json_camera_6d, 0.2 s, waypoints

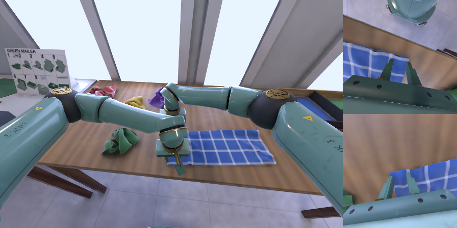R 8 78 577, 2 73 68, 100 -3 0, 34. L 6 183 472, 2 68 73, -100 3 0, 34. Base. Head 5 45. Camera 494, 0 -71 -71
{"right": {"position": [0.008, 0.078, 0.577], "rotation": [-0.020, -0.682, 0.731, 1.000, -0.029, 0.000], "gripper": 0.034}, "left": {"position": [0.006, 0.183, 0.472], "rotation": [0.025, 0.733, -0.680, -1.000, 0.030, -0.005], "gripper": 0.034}, "base": [0.000, 0.000, 0.000], "head": [0.085, 0.787]}

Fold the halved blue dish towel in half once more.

{"right": {"position": [-0.001, 0.081, 0.579], "rotation": [-0.019, -0.688, 0.726, 0.999, -0.041, -0.012], "gripper": 0.034}, "left": {"position": [-0.003, 0.184, 0.475], "rotation": [0.026, 0.726, -0.687, -0.999, 0.049, 0.014], "gripper": 0.034}, "base": [0.000, 0.000, 0.000], "head": [0.087, 0.788]}
